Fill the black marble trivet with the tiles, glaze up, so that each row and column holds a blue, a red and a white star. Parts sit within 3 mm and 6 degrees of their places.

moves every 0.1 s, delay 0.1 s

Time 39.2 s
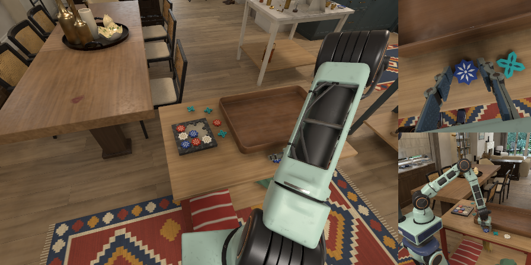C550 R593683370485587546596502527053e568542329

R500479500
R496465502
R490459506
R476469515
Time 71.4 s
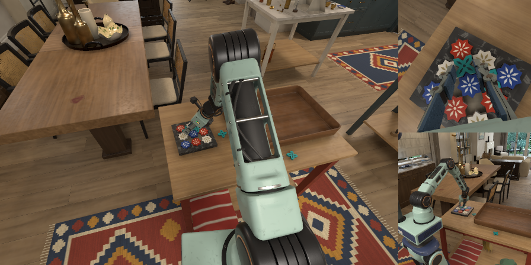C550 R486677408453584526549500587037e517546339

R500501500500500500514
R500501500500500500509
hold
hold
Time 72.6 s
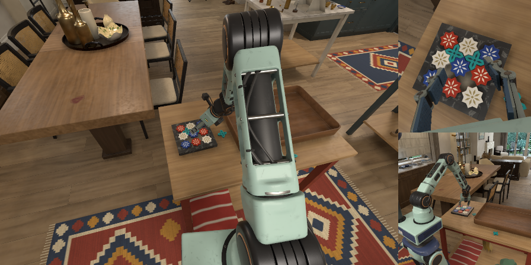C550 R501667404459585534564500577084e523536333

R550500486499513499500
R550501486499513500500e515493495
R550501487499514500500e514494495
R550500487499514499500
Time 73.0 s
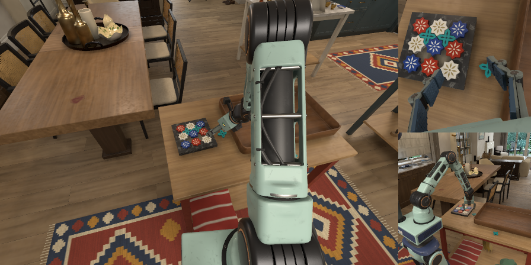C550 R526667398468585542580501560090e533531330

R551500486499513499500
R550500486499513500500
R550500486498514500500
R551500487499514499500
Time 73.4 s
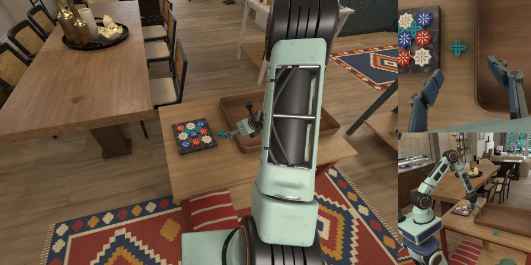C550 R548667392477586546591501542090e541529328

R551501486499514499500
R551501486499514499500
R551500486499514499500
R550500486499514500500
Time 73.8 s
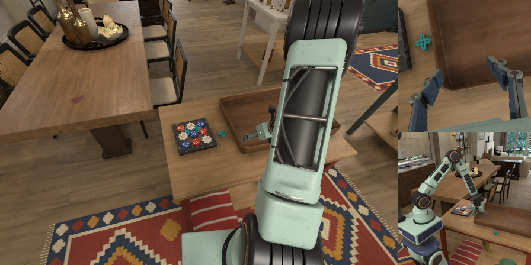C550 R571667386488587549597501522090e548529326

R551500486499514500500
R551500487499514499500
R551500487499514499500
R550504486499514499500e515508502
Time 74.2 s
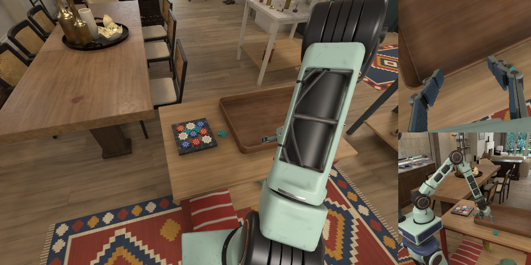C550 R593667380498587549600501501090e556530325

R548509487499514499500e515513505
R541520489499513499500e517520510
R533528491500511499500e517525513
R520528495500507499500
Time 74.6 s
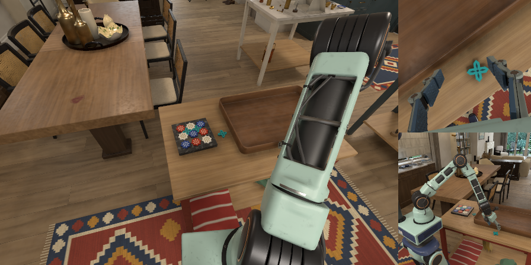C550 R611675375508588547598501482090e564538329

R509522497500504499500
R502511499
hold
hold
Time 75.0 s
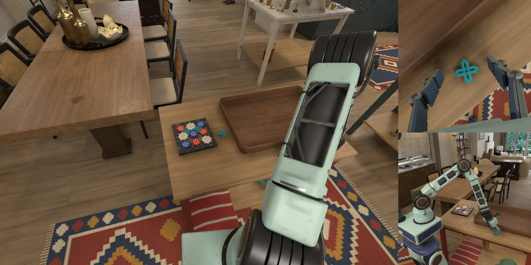C550 R614681374510588547598500479090e566543331

R501502500501500501477
R501504501
R501504500501501501500
hold
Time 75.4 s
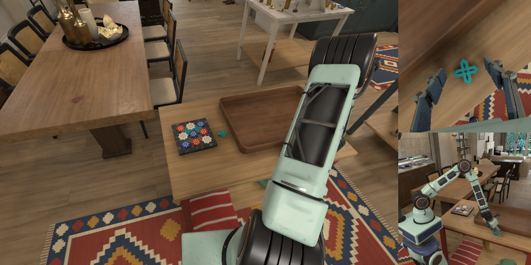C550 R614683375509587548598502478067e567545331

R500501500500500500500
hold
R500500500500500500480
hold
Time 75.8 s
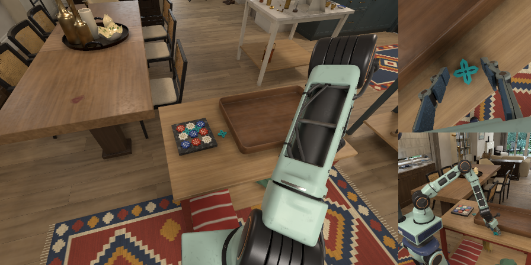C550 R614683374509587548598502478064e567545331

hold
hold
hold
hold
